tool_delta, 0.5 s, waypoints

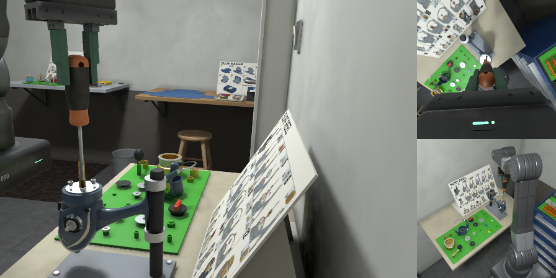R -186 45 509, 3 100 -2, -69 1 -73, 31. Base. Camera 373, 1 25 97, 100 -5 0

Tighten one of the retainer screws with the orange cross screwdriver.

R498502505494500636470 B500500500
